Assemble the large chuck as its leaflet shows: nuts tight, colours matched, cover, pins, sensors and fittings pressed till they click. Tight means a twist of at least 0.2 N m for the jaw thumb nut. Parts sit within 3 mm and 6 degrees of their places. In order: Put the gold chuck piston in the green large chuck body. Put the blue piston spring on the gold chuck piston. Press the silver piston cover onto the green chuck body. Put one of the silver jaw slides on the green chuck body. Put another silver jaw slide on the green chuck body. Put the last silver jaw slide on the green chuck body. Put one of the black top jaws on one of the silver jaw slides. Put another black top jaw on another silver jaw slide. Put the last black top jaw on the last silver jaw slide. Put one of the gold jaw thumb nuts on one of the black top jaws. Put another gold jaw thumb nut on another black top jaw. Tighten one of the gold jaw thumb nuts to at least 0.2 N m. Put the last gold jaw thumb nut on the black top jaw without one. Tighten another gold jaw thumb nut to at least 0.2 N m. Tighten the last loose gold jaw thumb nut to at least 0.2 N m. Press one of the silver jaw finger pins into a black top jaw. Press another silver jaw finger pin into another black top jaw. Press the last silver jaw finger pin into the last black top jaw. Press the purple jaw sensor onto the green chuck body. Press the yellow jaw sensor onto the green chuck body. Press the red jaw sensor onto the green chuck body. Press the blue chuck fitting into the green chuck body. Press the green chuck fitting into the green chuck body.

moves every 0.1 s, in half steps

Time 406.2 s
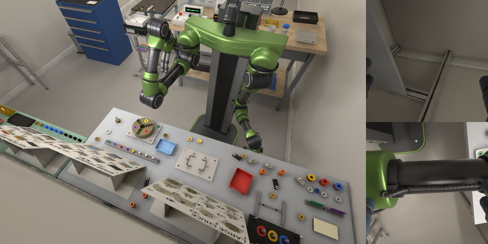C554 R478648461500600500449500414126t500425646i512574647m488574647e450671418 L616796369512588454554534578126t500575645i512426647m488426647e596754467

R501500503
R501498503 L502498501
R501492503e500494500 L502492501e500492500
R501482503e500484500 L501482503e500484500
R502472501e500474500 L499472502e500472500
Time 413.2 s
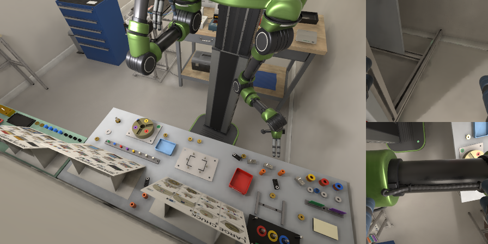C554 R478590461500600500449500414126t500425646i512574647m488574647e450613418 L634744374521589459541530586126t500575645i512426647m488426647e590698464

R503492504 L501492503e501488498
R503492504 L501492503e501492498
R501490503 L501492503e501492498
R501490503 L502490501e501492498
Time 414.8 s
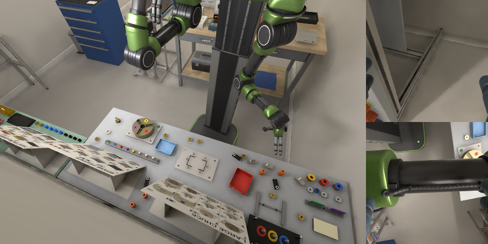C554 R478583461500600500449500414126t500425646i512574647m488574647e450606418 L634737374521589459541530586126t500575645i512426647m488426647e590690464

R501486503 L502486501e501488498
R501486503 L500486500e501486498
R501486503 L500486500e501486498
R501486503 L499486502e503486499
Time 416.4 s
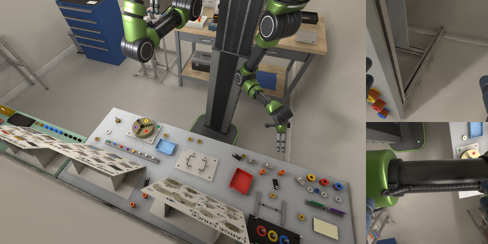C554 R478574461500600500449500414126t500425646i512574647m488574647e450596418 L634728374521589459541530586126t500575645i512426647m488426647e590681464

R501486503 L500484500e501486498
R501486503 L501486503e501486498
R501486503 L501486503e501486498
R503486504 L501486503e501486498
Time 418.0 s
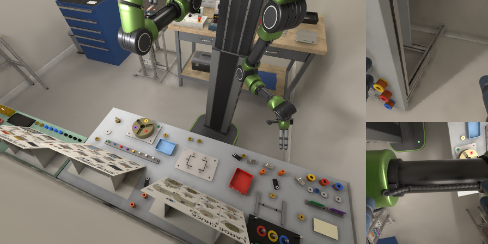C554 R478565461500600500449500414126t500425646i512574647m488574647e450588418 L634720374521589459541530586126t500575645i512426647m488426647e590672464

R504490502 L501490503e501492498
R501490503 L501490503e501490498
R501490503 L501490503e501492498
R501490503 L501490503e501492498
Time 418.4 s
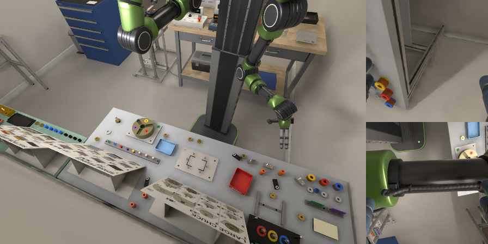C554 R478564461500600500449500414126t500425646i512574647m488574647e450586418 L634718374521589459541530586126t500575645i512426647m488426647e590671464

R501490503 L501490503e501492498
R501490503 L502492501e501492498
R501492503 L502492501e501492498
R501494503 L502494501e501494498
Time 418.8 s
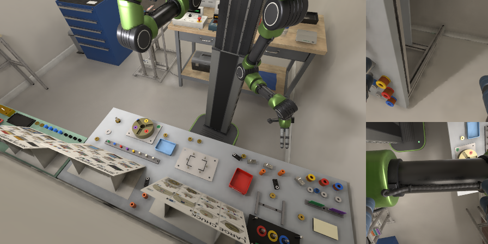C554 R478562461500600500449500414126t500425646i512574647m488574647e450585418 L634717374521589459541530586126t500575645i512426647m488426647e590669464

R501494503 L501492503e501494498
R503494504 Le501494498
R503494504 L501494503
R503494504 L502494501
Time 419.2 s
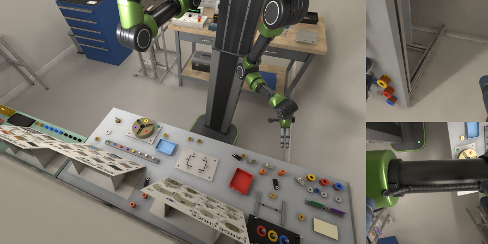C554 R478561461500600500449500414126t500425646i512574647m488574647e450584418 L634716374521589459541530586126t500575645i512426647m488426647e590668464

R501494503
L500494500
R501496503
Re500500500 Le503494499
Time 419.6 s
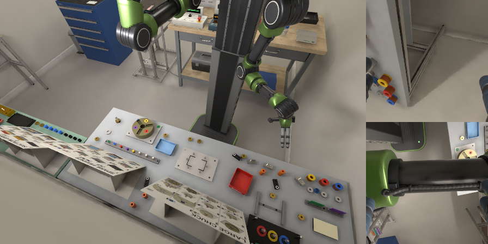C554 R478561461500600500449500414126t500425646i512574647m488574647e450583418 L634715374521589459541530586126t500575645i512426647m488426647e590668464

L501498503
R501498503
hold
hold
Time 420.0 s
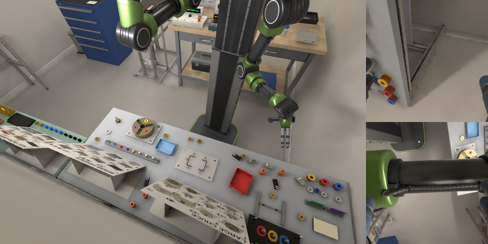C554 R478560461500600500449500414126t500425646i512574647m488574647e450583418 L634715374521589459541530586126t500575645i512426647m488426647e590668464

L480480482501512498500
L461462461501522494500
L444448446502532492500
L439444442502536492500
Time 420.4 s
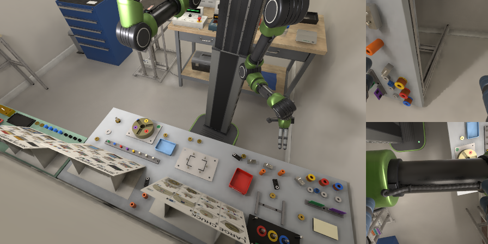C554 R478560461500600500449500414126t500425646i512574647m488574647e450583418 L627709368519588457552528581126t500575645i512426647m488426647e593668462

L437444441501536494500
L437444441501536494500
L437444441501536494500
L437444441502538492500
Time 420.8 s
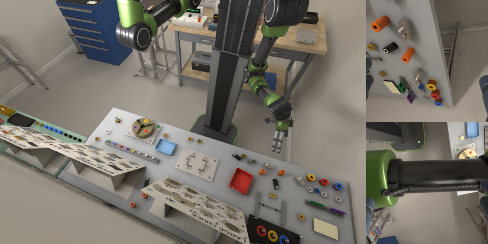C554 R478560461500600500449500414126t500425646i512574647m488574647e450583418 L617700358513588455569524568126t500575645i512426647m488426647e597670455

L437444441501538494500
L437448441501538494500
L431460445499536493500
L423474448501536494500
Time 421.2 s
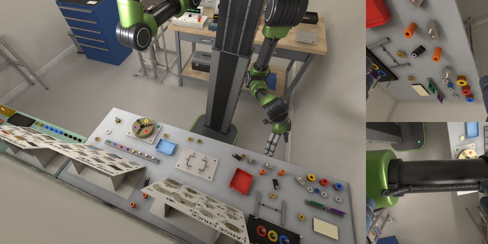C554 R478560461500600500449500414126t500425646i512574647m488574647e450583418 L605692348508588453583520552126t500575645i512426647m488426647e598671445

L417484451502534492500
L411488453503534493500
L411490453501534494500
L413490454501534494500
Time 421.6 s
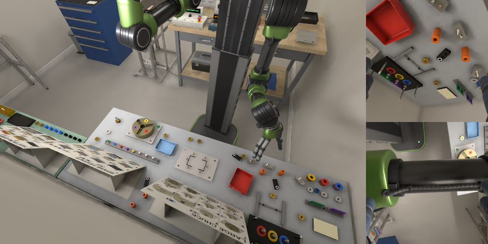C554 R478560461500600500449500414126t500425646i512574647m488574647e450583418 L591690339502589454592516535126t500575645i512426647m488426647e597671437

L414490452501534494500
L416490453501534494500
L414490452501534494500
L414492452501534494500
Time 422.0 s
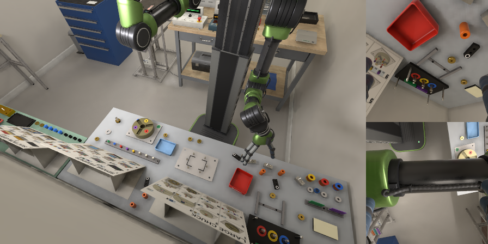C554 R478560461500600500449500414126t500425646i512574647m488574647e450583418 L576689331497589455598511516126t500575645i512426647m488426647e593670428

L412492452501534494500
L413492450501534494500
L413492450501534494500
L414492452501534494500
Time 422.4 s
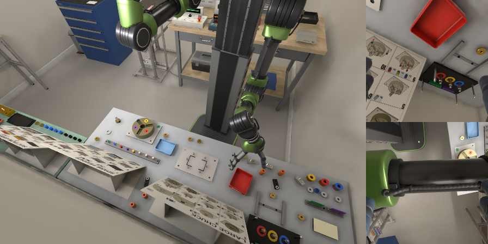C554 R478560461500600500449500414126t500425646i512574647m488574647e450583418 L562688322492590456600507497126t500575645i512426647m488426647e587669419

L414492452501534494500
L414492452501534494500
L415490451501534494500
L414490452501534494500
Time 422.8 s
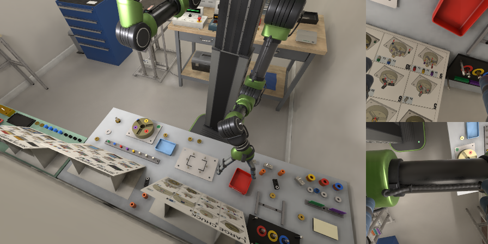C554 R478560461500600500449500414126t500425646i512574647m488574647e450583418 L547687314488591459597503478126t500575645i512426647m488426647e580665411

L414492452501534494500
L420492455501532494500
L442494468502524496500
hold
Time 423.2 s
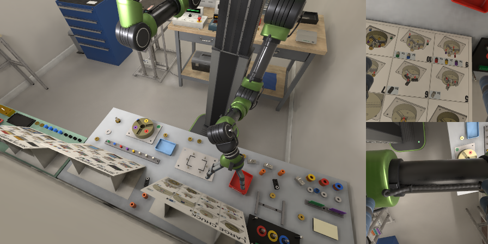C554 R478560461500600500449500414126t500425646i512574647m488574647e450583418 L535686307485592463593500462126t500575645i512426647m488426647e574661404

hold
hold
hold
hold
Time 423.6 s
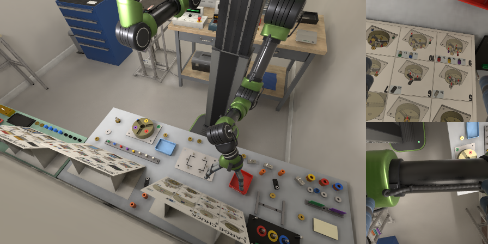C554 R478560461500600500449500414126t500425646i512574647m488574647e450583418 L534686307484592463592500461126t500575645i512426647m488426647e573661403

hold
L474498517
L448498530
L426498544
L418498547
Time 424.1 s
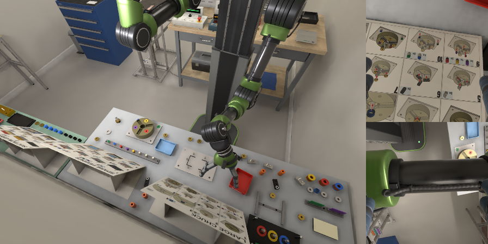C554 R478560461500600500449500414126t500425646i512574647m488574647e450583418 L527686310484591463592500461126t500575645i512426647m488426647e570660404

L418498547
L418498547
L419498545
L418498547
